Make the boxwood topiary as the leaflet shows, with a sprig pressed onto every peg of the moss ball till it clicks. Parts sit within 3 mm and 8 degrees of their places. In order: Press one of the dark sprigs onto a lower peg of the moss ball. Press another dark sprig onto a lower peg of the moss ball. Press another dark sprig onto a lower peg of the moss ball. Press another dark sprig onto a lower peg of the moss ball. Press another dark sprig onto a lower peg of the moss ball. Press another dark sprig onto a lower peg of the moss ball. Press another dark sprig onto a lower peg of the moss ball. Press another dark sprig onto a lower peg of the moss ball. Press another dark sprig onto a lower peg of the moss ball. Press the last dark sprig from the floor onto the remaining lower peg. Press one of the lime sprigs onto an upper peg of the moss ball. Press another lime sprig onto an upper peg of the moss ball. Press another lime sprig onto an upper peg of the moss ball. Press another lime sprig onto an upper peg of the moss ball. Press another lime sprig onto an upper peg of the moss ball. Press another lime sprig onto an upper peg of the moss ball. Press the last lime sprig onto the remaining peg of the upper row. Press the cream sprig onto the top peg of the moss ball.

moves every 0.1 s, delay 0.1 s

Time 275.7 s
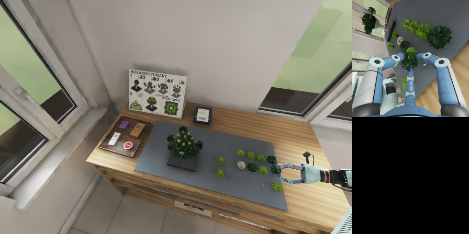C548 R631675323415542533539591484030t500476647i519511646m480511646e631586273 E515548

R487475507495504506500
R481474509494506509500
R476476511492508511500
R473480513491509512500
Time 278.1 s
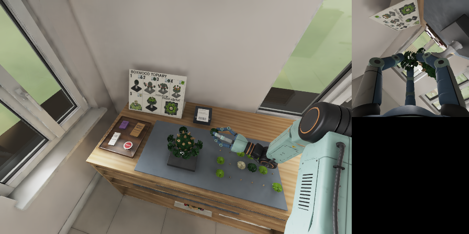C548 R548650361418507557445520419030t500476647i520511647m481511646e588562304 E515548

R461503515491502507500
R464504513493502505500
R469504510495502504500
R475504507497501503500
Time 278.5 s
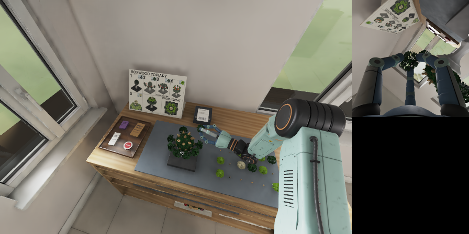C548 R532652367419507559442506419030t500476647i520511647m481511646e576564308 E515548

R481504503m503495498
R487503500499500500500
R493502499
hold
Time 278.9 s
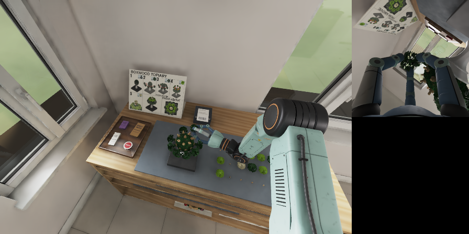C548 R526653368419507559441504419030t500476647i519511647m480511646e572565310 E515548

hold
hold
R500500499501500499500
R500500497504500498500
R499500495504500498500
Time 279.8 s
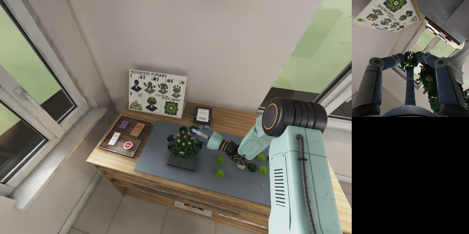C548 R525653365420506559442509419030t500476647i519511647m480511646e571564310 E515548

R498500497
R499501497
R499501498
R499500499
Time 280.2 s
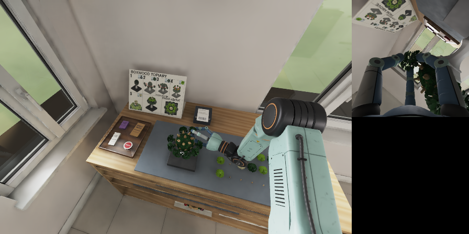C548 R524653364419506559442509419030t500476647i519511647m480511646e571564310 E515548

R499500499
R499500498
R499500498
hold
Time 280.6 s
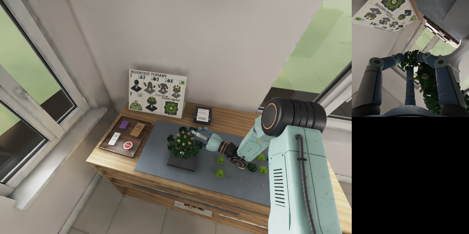C548 R524653363419506559442509419030t500476647i520510647m480511646e571564310 E515548

R499500499
R498500498
hold
R499499499
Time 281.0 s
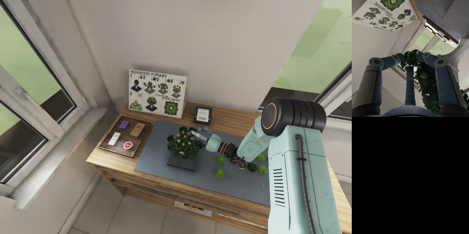C548 R523653363419506559442509419030t500475647i520510647m481511646e570564310 E515548

R499500499
R499500498
R498500498
hold
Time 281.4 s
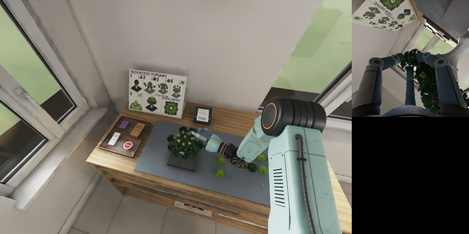C548 R523653362419506559442509419030t500475647i520510647m481511646e570564310 E515548

R499500499
R499500498
R498500498
hold
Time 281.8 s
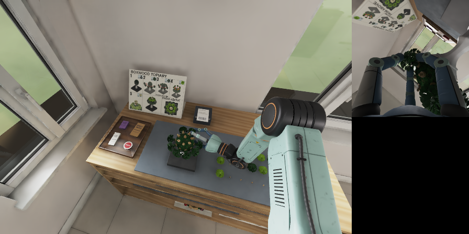C548 R522653362420506559441509419030t500475647i520509647m481510646e570564310 E515548

R498500498
hold
R498500497
hold
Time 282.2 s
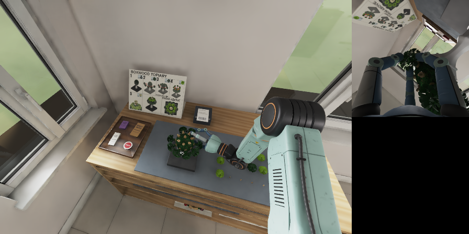C548 R522654361420506559441509419030t500474647i520508647m481509646e570564310 E515548

R500500500
hold
hold
hold
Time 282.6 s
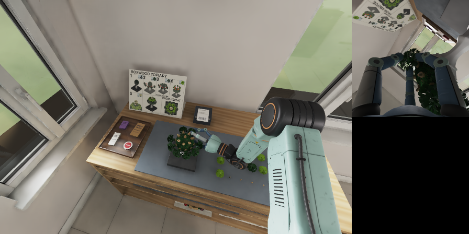C548 R522654362419506559442509419030t500474647i520508647m481509646e570564310 E515548

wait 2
R500498500t500510496i496496497m502497499
R501497501t500504499i498498499m501499500
R503497501t500499500i500500501m499500500
R505497500t500497500i501501500m497501500
R508498499t500495500i503501499m495501500
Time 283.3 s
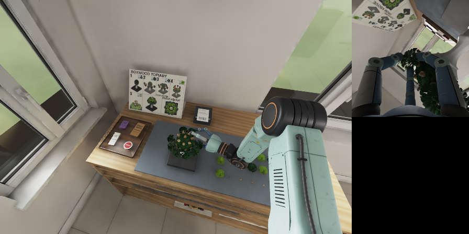C548 R523653362419506559442509419034t500473647i523511648m480511646e571563310 E515548

R512499499t500495499i505504498m493503500
R517499501i505504499m494504501
R520498502t500499500i503504500
R520496503
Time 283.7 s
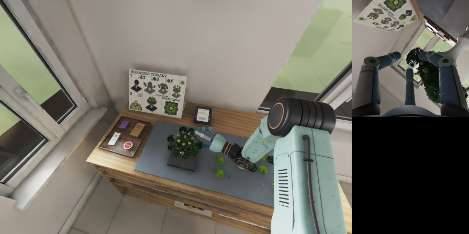C548 R530652362419506559442509419046t500468647i527515646m474514646e575563308 E515548

R520493502t500501500
R526489500500498498500m500501500
R534488498499496495500
R542489495498494492500
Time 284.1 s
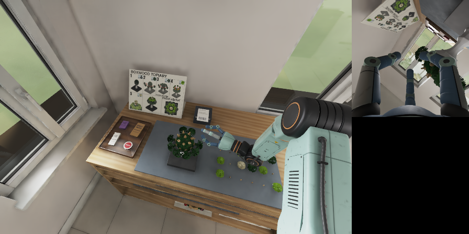C548 R541648362418509557444510418046t500469647i527515646m473515647e583559304 E515548

R546491494498493489500
R546493493498492486500
R544495492498491484500
R542497492498491483500
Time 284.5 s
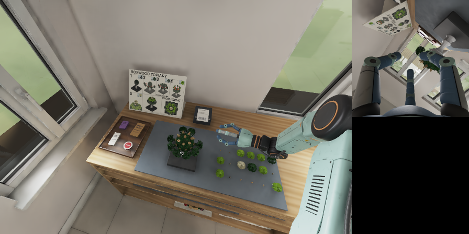C548 R561645359416527547457517412046t500469647i527515646m473515647e592551295 E515548

R538499493498492483500
R535500493497492482500
R534500493497493482500
R532501493497493482500
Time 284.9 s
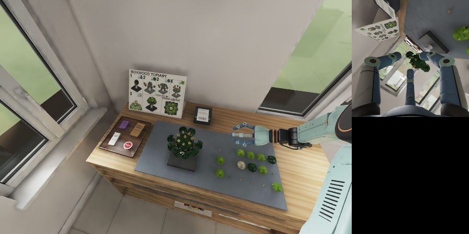C548 R578646355421550536473523407046t500469647i527515646m473515647e595546290 E515548

R531502494497493482500t500499500m499501500
R531503494496494482500
R530503494496494483500
R530504493496494482500
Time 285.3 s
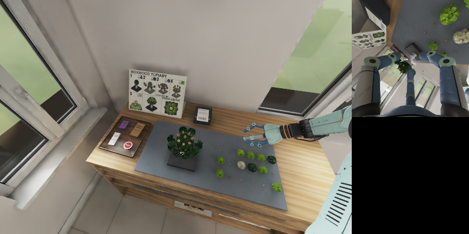C548 R592648352434571526488524404047t500468647i527515646m473516647e595542287 E515548

R530505493496494482500i501501500m499500500
R530505493496494482500
R529507493496494482500t500499500
R530508493496494482500
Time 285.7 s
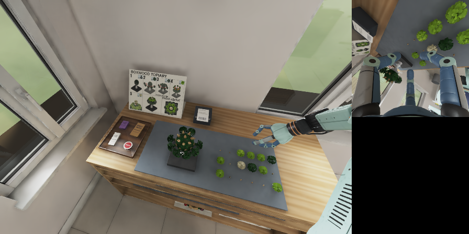C548 R605650348453587516502520402049t500468647i528516646m472516647e594540285 E515548

R530509493496494482500i501500500
R531511493495494482500
R531513493495493482500t500499500i501501500m499501500
R533517492496493482500
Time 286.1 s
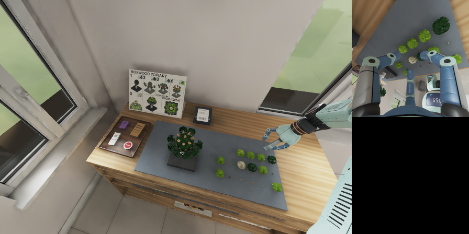C548 R620655345476597507516511402050t500467647i529516646m472516647e594541286 E515548

R532521492496493483500
R528526493496493485500
R522529495497495488500
R514527496498497492500
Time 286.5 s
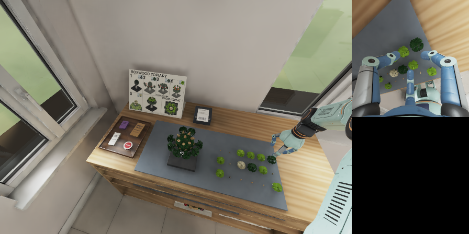C548 R633665342497600501526502404052t500466647i529517646m471517647e596546289 E515548

R506522498
R501512499500499499500
R499505499
hold
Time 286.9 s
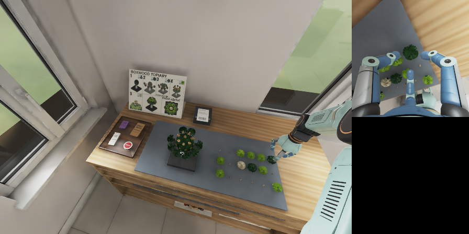C548 R635671341500600500528500404052t500466647i529517646m471517647e597549291 E515548

hold
hold
R499506500
R498513500
R499517500
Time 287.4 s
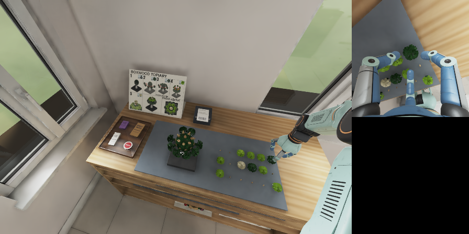C548 R635673341500600500528500404052t500466647i529517646m471517647e598550292 E515548

R500518500
R500516500
R500514500
R500510500
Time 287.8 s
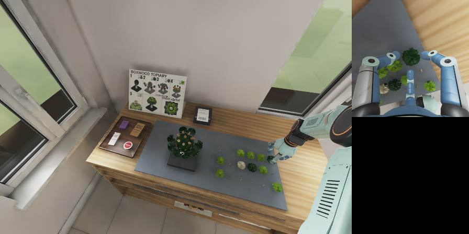C548 R634680341500600500528500404052t500466647i529517646m471517647e599555293 E515548

R500506500
R500503499
hold
hold
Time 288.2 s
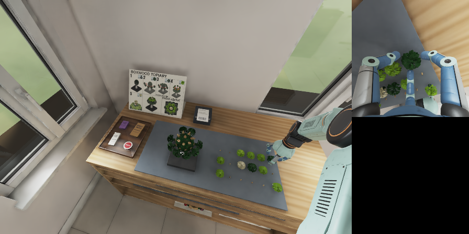C548 R634683341500600500528500404052t500466647i529517646m471517647e599556294 E515548

Rt500505500i496497500m505497500
hold
Rt500505500i496497500m505497500
Rt500505500i496498500m505497500
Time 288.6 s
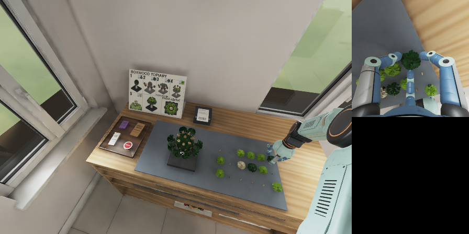C548 R634683341500600500528500404042t500471647i526515646m475514647e599556294 E515548

Rt500505500i496498500m505497500
Rt500505500i496498500m505497500
Rt500501499i498499499m502499499
Rt500504498i494497498m507496497
